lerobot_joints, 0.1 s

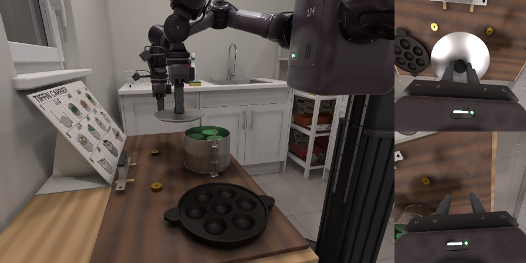R joints 111 27 -127 78 -67 24 -45, 576 -208 916, 0 0 -100, 9 -100 0, 46. L joints 118 12 -114 93 -71 25 0, 484 18 984, 1 0 -100, 19 -98 0, 29. Torso joints 705. Base. Camera 428 645 1115, 1 -95 -31, -100 0 -2
{"right_j1.pos": 110.8, "right_j2.pos": 27.0, "right_j3.pos": -127.4, "right_j4.pos": 78.1, "right_j5.pos": -66.6, "right_j6.pos": 23.5, "right_j7.pos": -45.3, "right_grip.pos": 42, "left_j1.pos": 117.6, "left_j2.pos": 11.6, "left_j3.pos": -113.7, "left_j4.pos": 92.5, "left_j5.pos": -71.1, "left_j6.pos": 25.5, "left_j7.pos": 0.5, "left_grip.pos": 26, "t1.pos": 705.2, "forward.pos": 0.0, "left.pos": 0.0, "turn_left.pos": 0.0}

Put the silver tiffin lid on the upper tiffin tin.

{"right_j1.pos": 110.7, "right_j2.pos": 26.9, "right_j3.pos": -127.4, "right_j4.pos": 78.0, "right_j5.pos": -66.5, "right_j6.pos": 23.5, "right_j7.pos": -45.4, "right_grip.pos": 42, "left_j1.pos": 121.1, "left_j2.pos": 12.8, "left_j3.pos": -111.6, "left_j4.pos": 103.1, "left_j5.pos": -69.2, "left_j6.pos": 26.2, "left_j7.pos": 10.5, "left_grip.pos": 21, "t1.pos": 705.4, "forward.pos": -0.1, "left.pos": 0.1, "turn_left.pos": 0.0}
